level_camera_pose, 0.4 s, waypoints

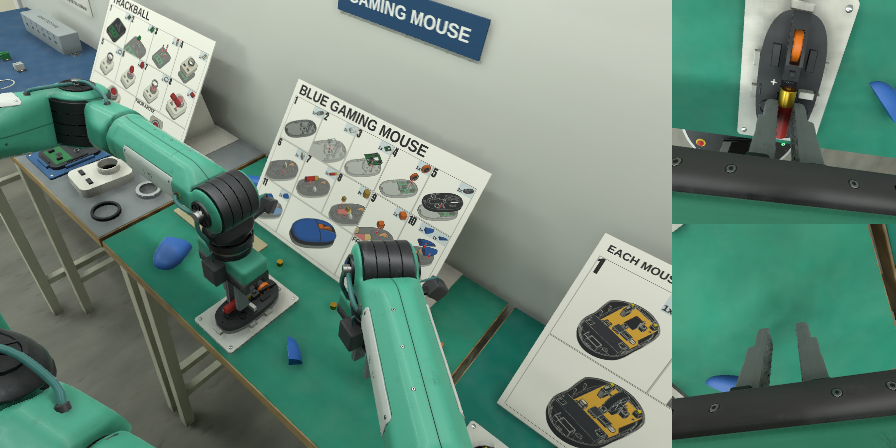R 88 634 393, 0 100 0, 50 0 -87, 23. L -119 629 499, 1 100 0, 75 -1 -66, 13. Camera 1478, 5 67 74, 100 -7 0
R522658348500600500550500413023 L470657375501600500575499434013

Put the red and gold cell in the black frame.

L470658374501600500575499434008
